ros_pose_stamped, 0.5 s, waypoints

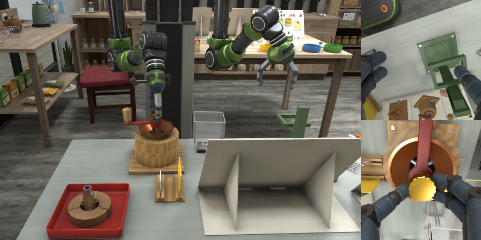R 459 -54 928, 0 0 -100, -99 -13 0, 26, tips 0 -21 145, 12 23 147, -12 21 146. L 364 381 999, 0 -1 -100, 40 92 -1, 92, tips 0 55 146, 12 -54 147, -12 -54 147. Base. Camera 1419 -36 1356, -90 6 -43, 6 100 1
right_pose: {position: {x: 0.4591, y: -0.0544, z: 0.9284}, orientation: {x: -0.753, y: 0.658, z: 0.000, w: 0.002}}
right_gripper: {position: 0.0265}
right_thumb: {thumb_x: 0.0000, thumb_y: -0.0215, thumb_z: 0.1452}
right_index: {index_x: 0.0115, index_y: 0.0234, index_z: 0.1468}
right_middle: {middle_x: -0.0115, middle_y: 0.0207, middle_z: 0.1460}
left_pose: {position: {x: 0.3638, y: 0.3812, z: 0.9995}, orientation: {x: -0.204, y: -0.979, z: 0.004, w: 0.000}}
left_gripper: {position: 0.0916}
left_thumb: {thumb_x: 0.0000, thumb_y: 0.0550, thumb_z: 0.1457}
left_index: {index_x: 0.0115, index_y: -0.0537, index_z: 0.1466}
left_middle: {middle_x: -0.0115, middle_y: -0.0538, middle_z: 0.1467}
base: {forward: 0.0000, left: 0.0000, turn_left: 0.000}

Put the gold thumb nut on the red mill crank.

right_pose: {position: {x: 0.4592, y: -0.0546, z: 0.9224}, orientation: {x: -0.753, y: 0.658, z: 0.000, w: 0.002}}
right_gripper: {position: 0.0125}
right_thumb: {thumb_x: 0.0000, thumb_y: -0.0074, thumb_z: 0.1405}
right_index: {index_x: 0.0115, index_y: 0.0095, index_z: 0.1428}
right_middle: {middle_x: -0.0115, middle_y: 0.0104, middle_z: 0.1433}
left_pose: {position: {x: 0.3638, y: 0.3812, z: 1.0002}, orientation: {x: -0.204, y: -0.979, z: 0.004, w: 0.000}}
left_gripper: {position: 0.0911}
left_thumb: {thumb_x: 0.0000, thumb_y: 0.0545, thumb_z: 0.1457}
left_index: {index_x: 0.0115, index_y: -0.0536, index_z: 0.1466}
left_middle: {middle_x: -0.0115, middle_y: -0.0541, middle_z: 0.1467}
base: {forward: -0.0003, left: 0.0004, turn_left: 0.000}
